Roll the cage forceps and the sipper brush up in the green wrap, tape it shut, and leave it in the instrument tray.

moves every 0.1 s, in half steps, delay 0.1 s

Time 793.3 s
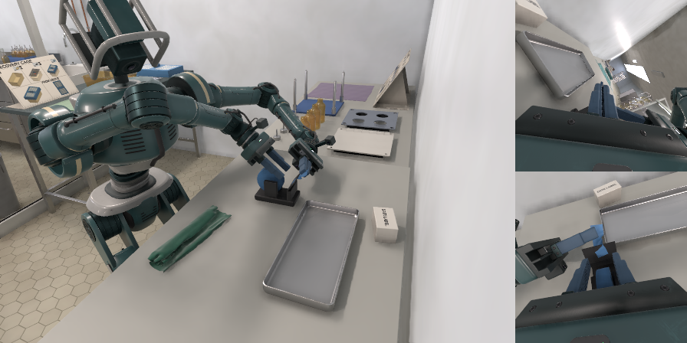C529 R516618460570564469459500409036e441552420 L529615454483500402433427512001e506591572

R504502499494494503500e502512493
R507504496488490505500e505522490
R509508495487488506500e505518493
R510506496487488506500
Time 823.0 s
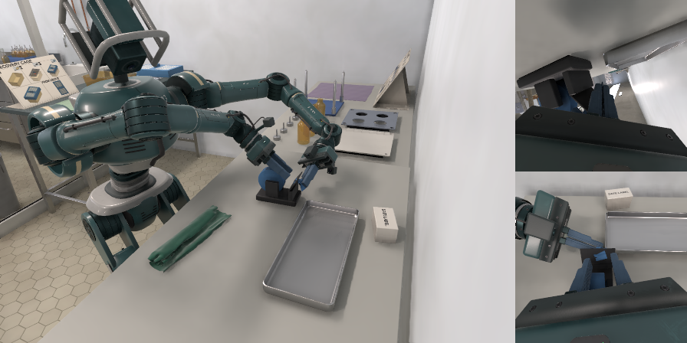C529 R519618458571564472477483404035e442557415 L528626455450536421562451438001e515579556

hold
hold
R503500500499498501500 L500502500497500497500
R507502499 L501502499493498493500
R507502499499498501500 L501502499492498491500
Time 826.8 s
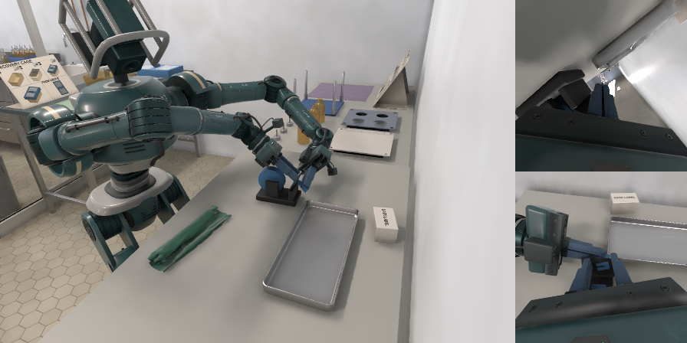C529 R525620458571564473483478404035e443558416 L529627454463529412551427455001e512583562

hold
hold
hold
L500500500504502504500
L500500500509502510500
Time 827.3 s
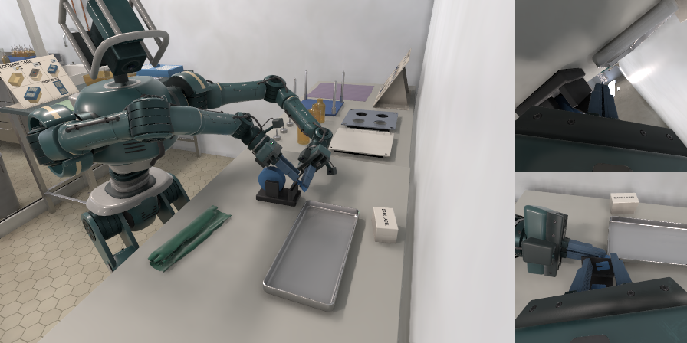C529 R525620458571564473483478404035e443558416 L529627454463530412552428454001e512583562

L500500500511504512500
L499500501511504512500
L500498500509504513500
L501498501509502513500
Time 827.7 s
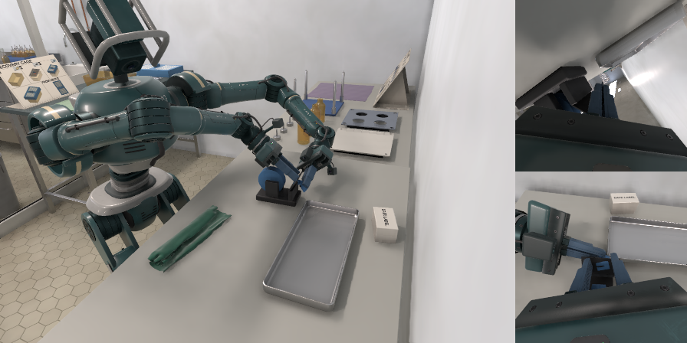C529 R525620458571564473483478404035e443558416 L529627454458532415557437447001e514582559

L500498500509502513500
L500498500511504512500
L499498499511504512500
L500500500511502512500
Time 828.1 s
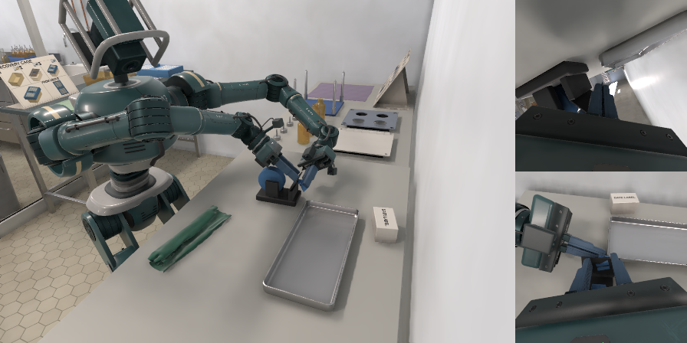C529 R525620458571564473483478404035e443558416 L529626454453534418560445442001e515581557

L500500500507502507500
hold
hold
hold
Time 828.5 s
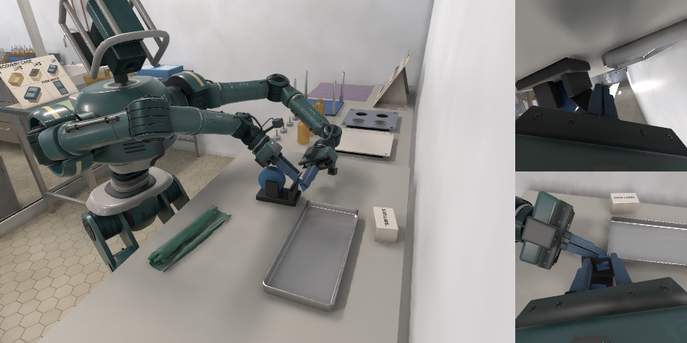C529 R525620458571564473483478404035e443558416 L529626454451535420562450440001e515580556

R500502500
R499504499
R499506499
R499504499
R499502499
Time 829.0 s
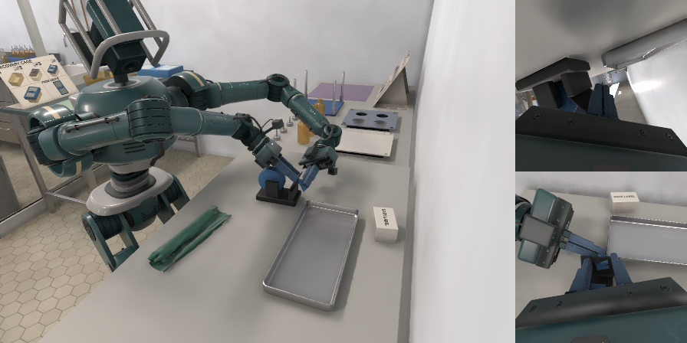C529 R524621457571564473483478404035e443559416 L529626454451535420562450440001e515580556

hold
R501502499
hold
R501502499
R501502499
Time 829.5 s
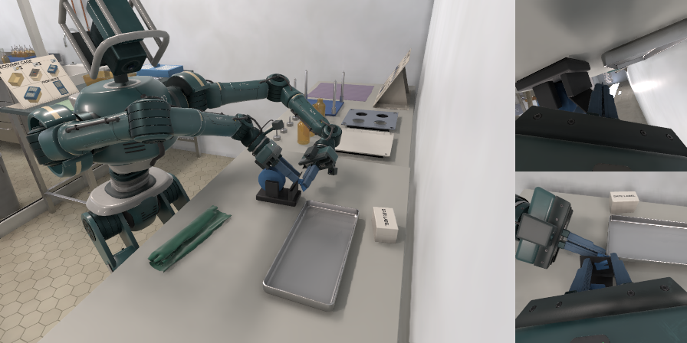C529 R525621457571564473483478404035e443559416 L529626454451535420562450440001e515580556

hold
hold
hold
R503502500
hold
R504504499
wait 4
R503502500
R500502500
R500500500500498500503
hold
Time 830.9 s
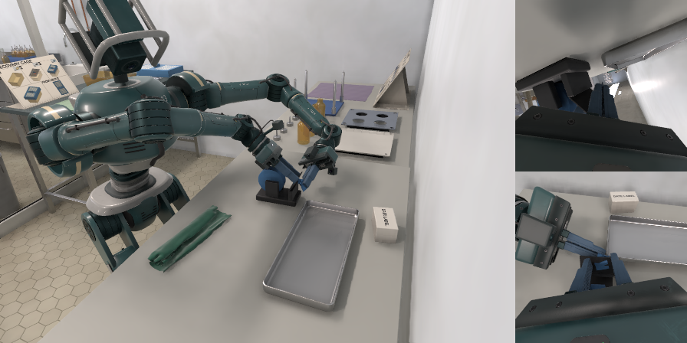C529 R525621457571564472483477404035e443559416 L529627454451535420562450440001e515580556

R500500500500500500497
R500500500500500500497
R501500501500500500497
hold
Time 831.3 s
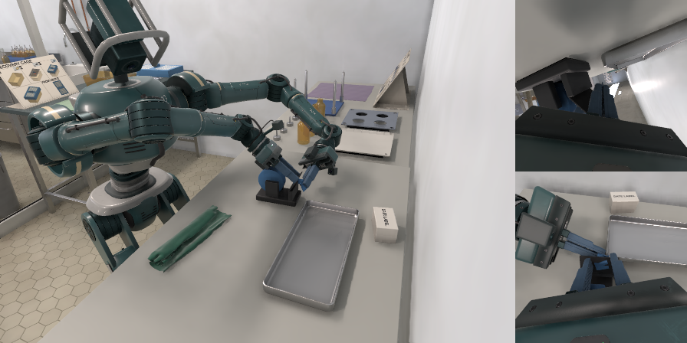C529 R524621457572564472484477404035e443559416 L529626454451535420562450440001e515580556

hold
hold
R500500500500500500497
hold
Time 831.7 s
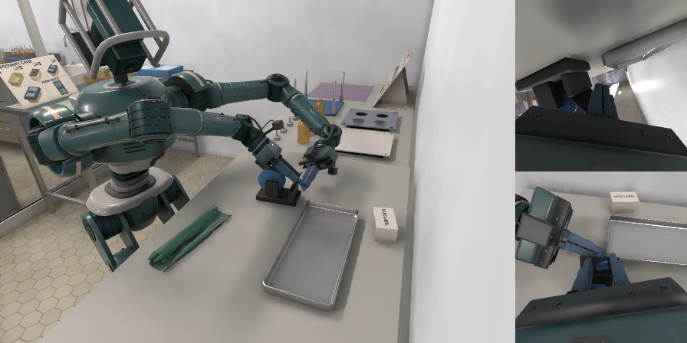C529 R525621457572564472483477404028e443559416 L529626454451535420562450440001e515580556

hold
hold
R500500500500500500497
hold
R499500499500500500497
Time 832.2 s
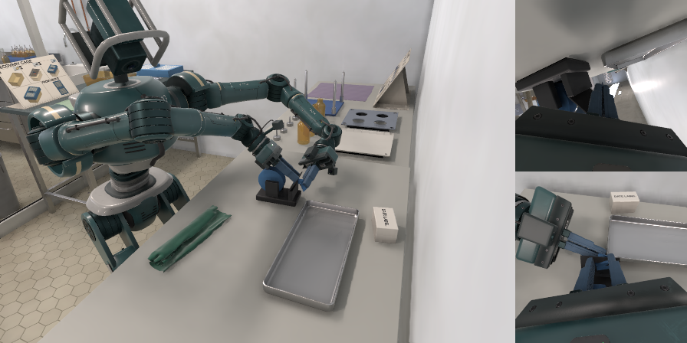C529 R525621457572564472484477404025e443559416 L529626454451535420562450440001e515580556

hold
hold
hold
R501500499500500500497
hold
